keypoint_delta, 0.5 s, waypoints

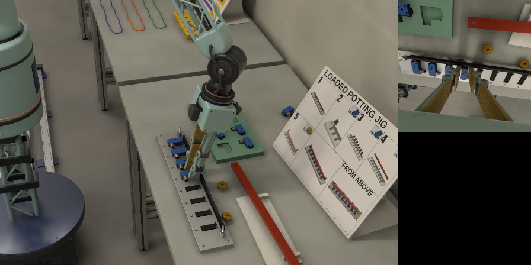R 8 1060 1238, -24 97 -6, 28 1 -96, 27. Base. Camera 1957, 1 60 80, 100 -2 0

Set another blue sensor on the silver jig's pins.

R501490501500501501499501501 B500500500
